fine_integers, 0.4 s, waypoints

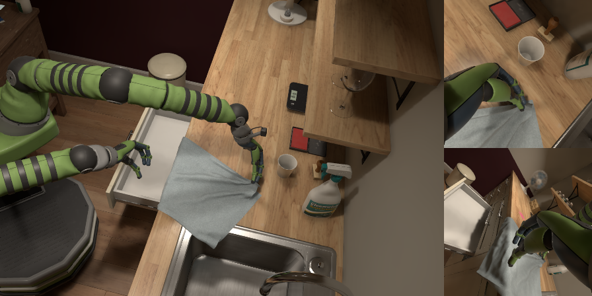R 478 435 999, 25 40 -88, -54 81 22, 33, tips 15 17 147, 23 64 144, 6 65 144. L 677 764 958, 64 -30 -71, 27 -77 57, 0, tips 13 -33 146, 23 -41 144, 6 -44 145. Camera 1200 160 2098, -48 40 -79, 54 84 10
47807,43503,99915,-7255,26396,4691,3267,1482,1677,14688,2300,6436,14367,619,6453,14413,67740,76354,95784,24405,6380,8081,0,1282,-3323,14569,2280,-4067,14362,609,-4412,14485

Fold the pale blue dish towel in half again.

41904,51881,98682,-8079,23817,7005,3261,1474,1703,14689,2278,6508,14359,622,6460,14409,67803,76349,95686,24403,6380,8081,27,1683,-5863,14210,1860,-2819,13705,584,-3388,13886
